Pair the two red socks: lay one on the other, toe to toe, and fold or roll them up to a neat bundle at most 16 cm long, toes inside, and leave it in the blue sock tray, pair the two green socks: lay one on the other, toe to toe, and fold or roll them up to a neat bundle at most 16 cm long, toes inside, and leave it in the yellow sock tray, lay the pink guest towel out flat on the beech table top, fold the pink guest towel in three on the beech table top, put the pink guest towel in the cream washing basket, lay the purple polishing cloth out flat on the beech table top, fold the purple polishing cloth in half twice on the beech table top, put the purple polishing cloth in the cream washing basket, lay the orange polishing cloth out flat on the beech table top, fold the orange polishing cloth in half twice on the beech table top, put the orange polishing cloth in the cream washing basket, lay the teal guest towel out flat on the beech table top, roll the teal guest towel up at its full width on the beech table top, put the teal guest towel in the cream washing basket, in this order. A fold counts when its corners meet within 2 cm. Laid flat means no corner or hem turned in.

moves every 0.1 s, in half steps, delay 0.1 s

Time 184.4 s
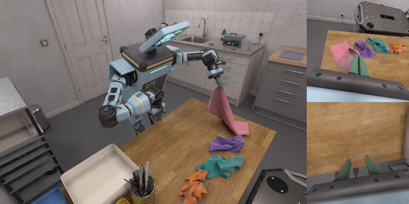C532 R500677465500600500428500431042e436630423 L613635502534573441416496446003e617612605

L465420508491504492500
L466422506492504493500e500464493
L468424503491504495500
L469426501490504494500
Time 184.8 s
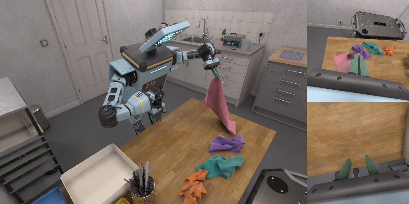C532 R500677465500600500428500431042e436630423 L605618503536567436414497449003e617606604

L469428501490504494500
L471428502491504495500
L474430501491504495500
L474434501491504492500e494466490
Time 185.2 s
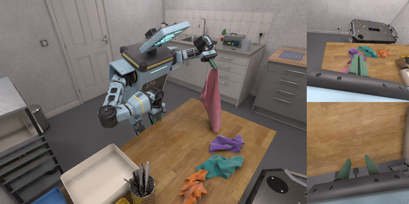C532 R500677465500600500428500431042e436630423 L599602504537561430413497451003e616599602

L477438500491504492500
L478440499490504494500
L481446496490504494500
L483446497490504494500
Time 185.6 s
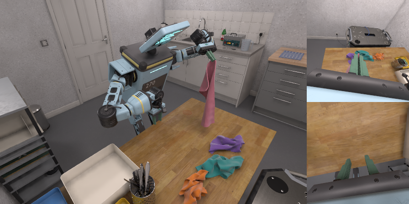C532 R500677465500600500428500431042e436630423 L594589504538555425411498454003e615593599

L483448497490504494500
L484450495490504494500
L487454495491504492500
L489458496491504492500
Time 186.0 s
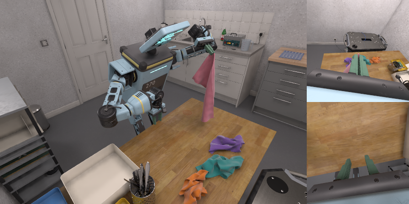C532 R500677465500600500428500431042e436630423 L590578503538547421410499456003e614589597

L493474496
L497488498
Le497492505
hold
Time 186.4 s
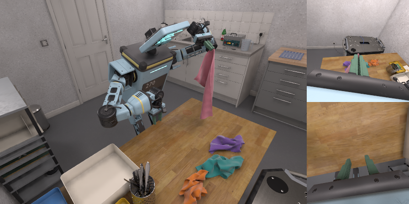C532 R500677465500600500428500431042e436630423 L589572502539543418410500457003e614587595

hold
hold
hold
hold
